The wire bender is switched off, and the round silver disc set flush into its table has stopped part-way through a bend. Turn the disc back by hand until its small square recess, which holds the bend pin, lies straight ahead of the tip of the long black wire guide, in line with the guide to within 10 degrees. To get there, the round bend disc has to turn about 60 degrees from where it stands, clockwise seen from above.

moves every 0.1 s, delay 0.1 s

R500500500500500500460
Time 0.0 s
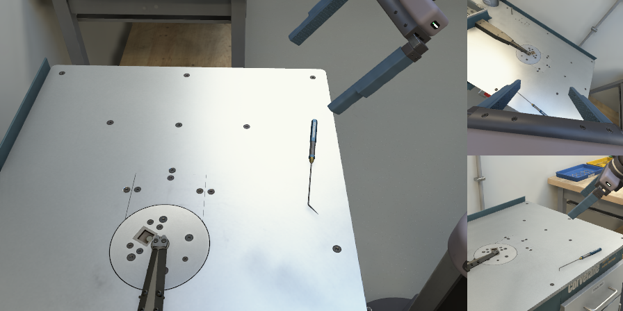C548 R531604385433574490466482592128e638565347

R495503497499500500460
R486508491498500499460
R475514485498500499460
R466518480497500499460
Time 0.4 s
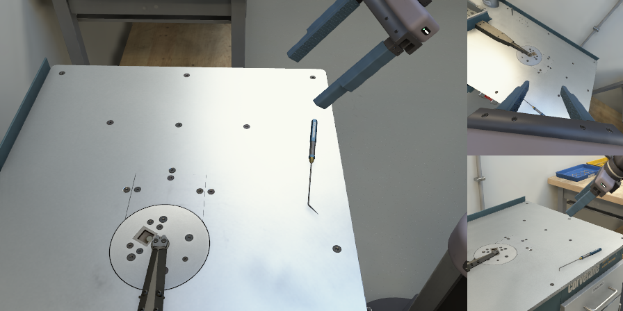C548 R527607383434575489466484593069e637565349

R462522477497500499460
R459524476497500500460
R459526475496500500485
R461527476496500499500
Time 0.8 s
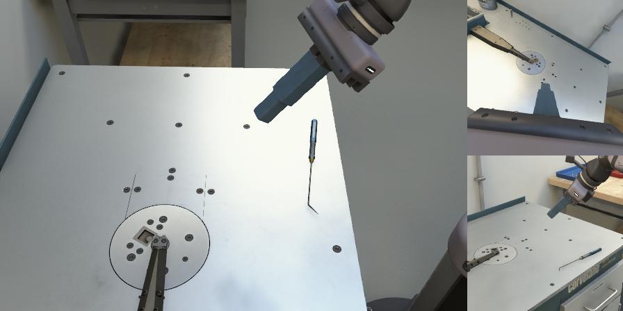C548 R510617373436575486466489593000e629563355

R461528477496501499500
R462530477497500500500
R465533478497500500500
R469534481496500500500
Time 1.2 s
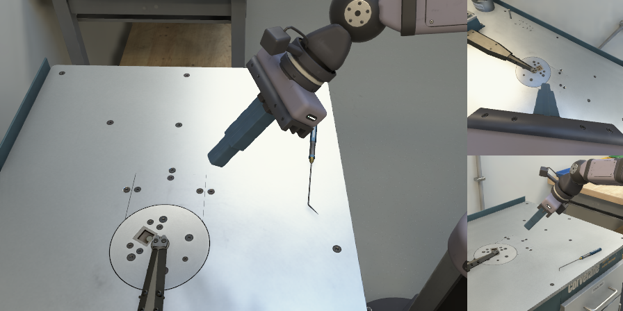C548 R494630362437576482466494594000e614565359

R476532486496500500500
R483529491497500500500
R491522495498500500500
R496515497
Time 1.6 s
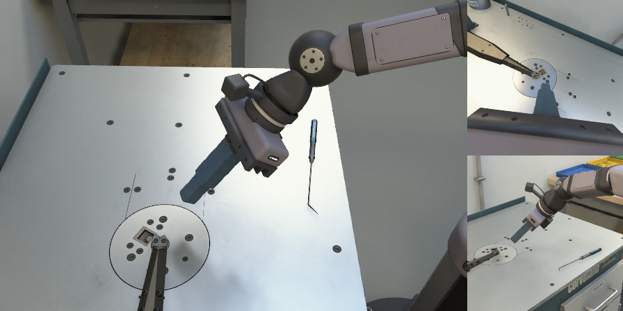C548 R484643357438576479466499594000e602568360

R499509499499501500500
R500505500
hold
R500501500
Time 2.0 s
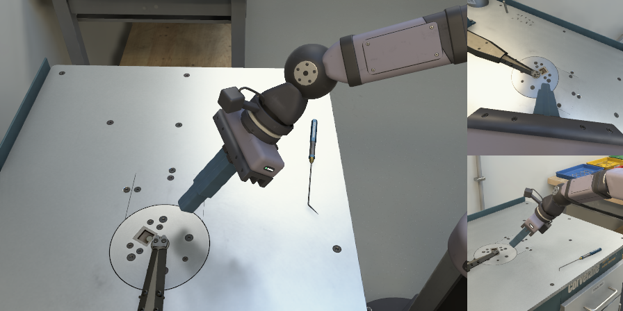C548 R484647356438576479467500594000e600569360

hold
hold
R500501500
R500506500
R499511500
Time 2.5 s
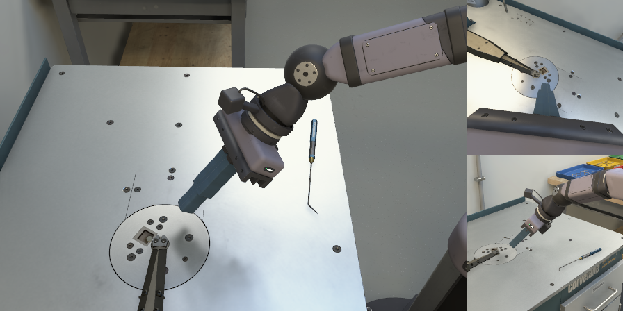C548 R484647356438576479467500594000e600569360

R499510500
R500507500
R500505500
R500505500
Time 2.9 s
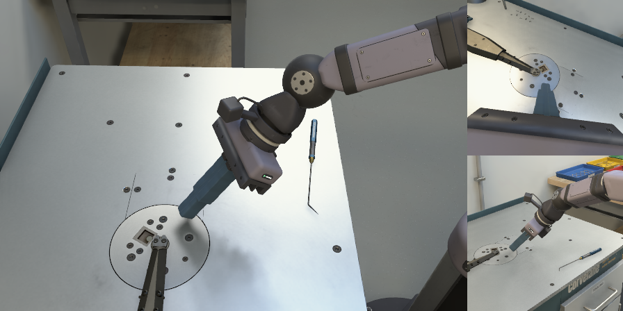C548 R484651356438576479467500594000e598569360

R500505500
R501505500
R501506500
R502509500
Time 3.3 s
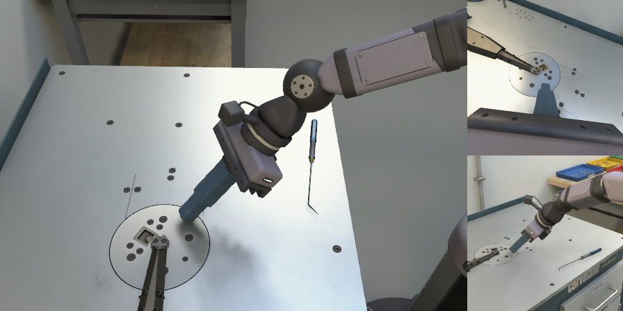C548 R484652356438575479467500594000e598570360

R502512500500499499500
R504514500
R506515497
R509516494
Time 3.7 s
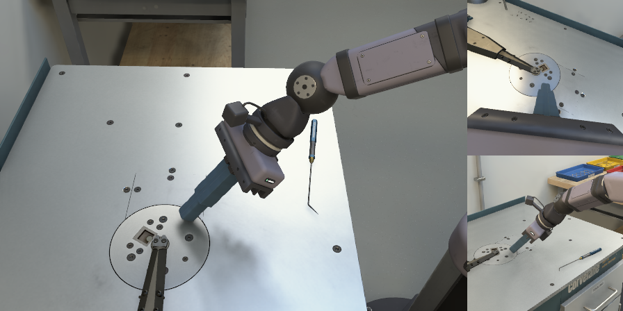C548 R484652356436574478467499594000e598569360

R512517490
R514517486
R514517485
R512517484
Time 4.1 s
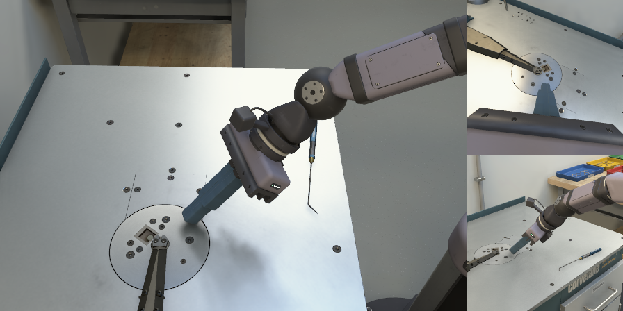C548 R486652354434573480468498595000e601568359

R511517483
R510517482
R509517481
R507517481
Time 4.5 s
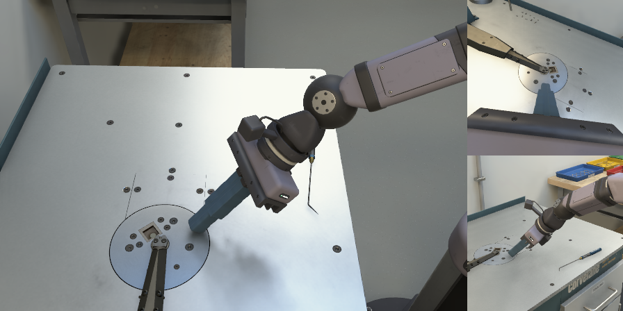C548 R488652350435573480468498595000e603567358

R506517481
R505517481
R503517480
R502517480
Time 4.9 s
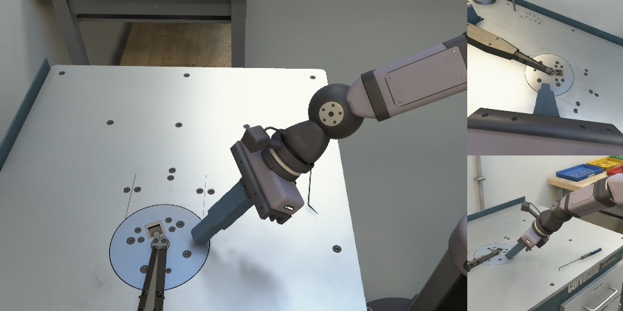C548 R489652346435573480468498595000e604567357

R501517481
R500517483
R500517486
R500517488
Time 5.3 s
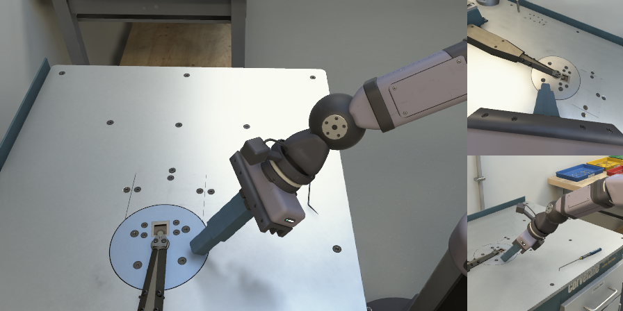C548 R489652341435573480468498595000e604567355

R501517491499499496500
hold
hold
R501510497
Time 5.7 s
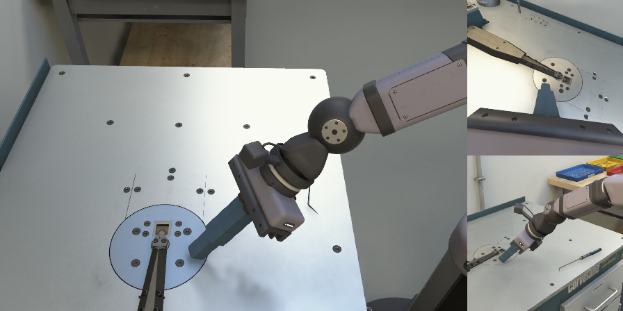C548 R489652339435573479468498595000e603567355

R501503499
R501495500
R502485501
R506472503
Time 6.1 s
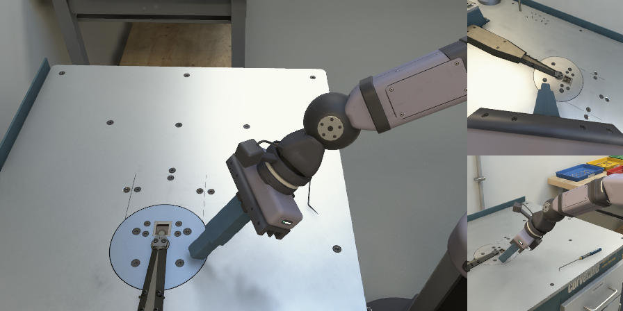C548 R489652339438575478467500594000e603567355

R511464504500500500540
R517460505500500500540
R520459507500500499540
R521462508500500499540
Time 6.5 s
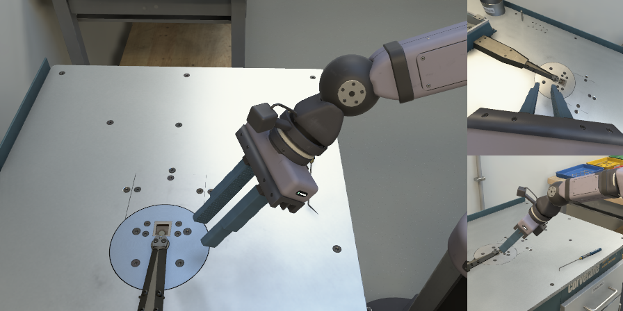C548 R493637341438575478467500594040e612565356

R519468507500500500540
R514477504500500500540
R509486503500500500533
R504494502
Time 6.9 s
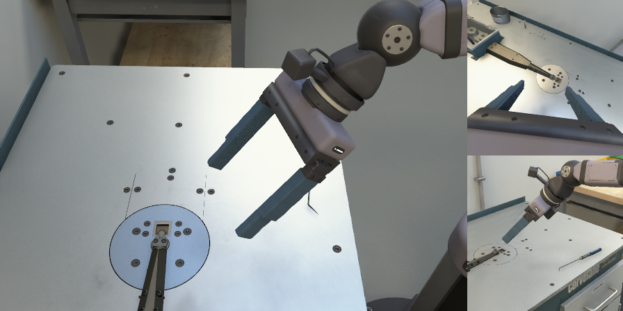C548 R501623343438575478467500594120e622564356

hold
hold
hold
hold
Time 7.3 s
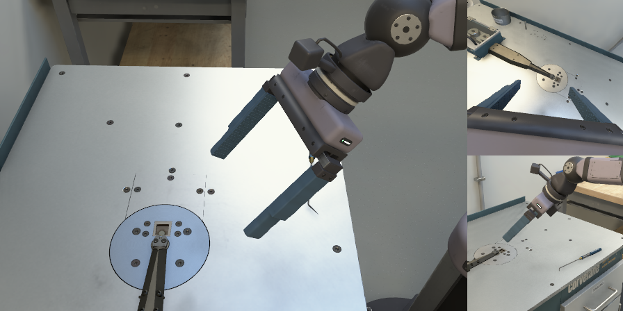C548 R502621344438575478467500594128e623564356

hold
hold
hold
hold
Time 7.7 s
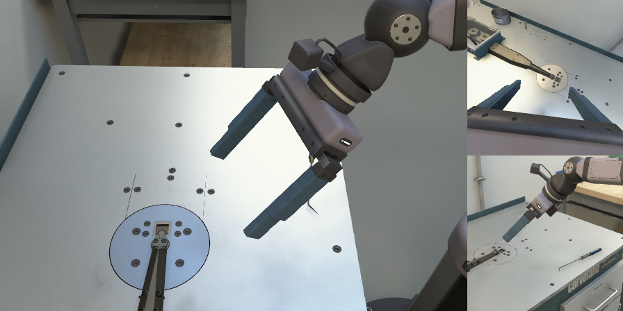C548 R502621344438575478467500594128e623564356

hold
hold
hold
hold
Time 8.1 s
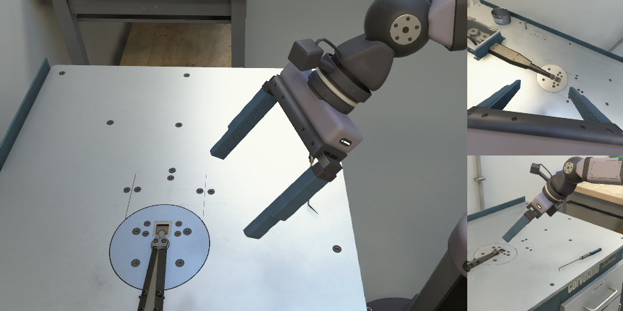C548 R502621344438575478467500594128e623564356

done
